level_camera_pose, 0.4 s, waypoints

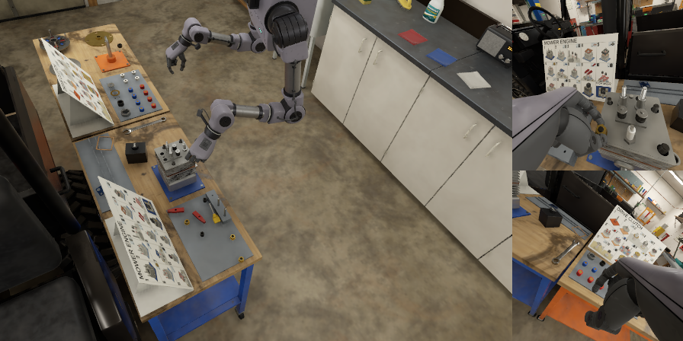R -298 1098 1474, 1 100 0, -89 1 -46, 19, tips 15 22 124, 23 71 125, 5 43 74, -11 40 66, -27 37 60. L -162 1089 914, -35 91 24, 39 -10 92, 3, tips 15 -34 124, 22 -61 125, 5 -44 68, -11 -40 60, -27 -38 55. Base. Camera 1256, 7 78 62, 100 -9 0
R426775618501600500411501454019t500500500i500500500m500500500r500500500l500500500 L459772478465591524539490592003t500500500i500500500m500500500r500500500l500500500 B500500500

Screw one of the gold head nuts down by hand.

Rt500500499i499500500m500500499r500500499 L459772478475591534565490575000t501490497i499509497m500500497r500498497l500499497
